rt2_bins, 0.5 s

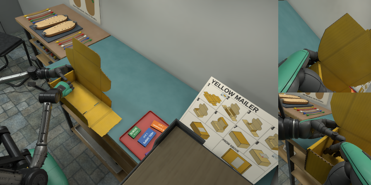R 443 75 20, -2 43 -90, 92 36 15, 95, tips 15 -8 123, 23 97 127, 4 106 125, -12 106 122, -28 104 102. L 545 93 79, 26 -96 4, -96 -26 7, 92, tips 23 8 124, 21 -99 126, 4 -98 125, -12 -99 122, -28 -99 105. Base. Camera 254 -634 826, 50 40 -76, 71 -70 10

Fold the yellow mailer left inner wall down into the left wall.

0 128 128 128 128 128 128 4 129 128 128 127 132 127 128 128 128 128 128 128 128 128 128 128 128 128 129 128 128 22 128 126 127 129 128 127 128 128 128 128 128 128 128 128 128 128 128 128
